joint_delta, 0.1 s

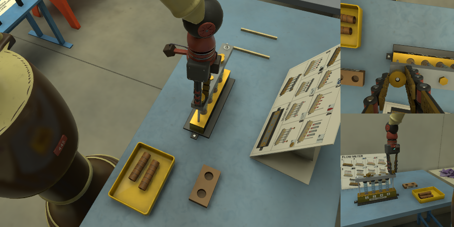R joints -24 21 43 80 -1 35 25, 564 236 1028, 1 0 -100, 0 100 0, 29. Torso joints 422. Camera 648 -200 1668, -20 48 -86, 96 28 -7

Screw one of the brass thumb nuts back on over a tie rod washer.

R500503498499506502790493
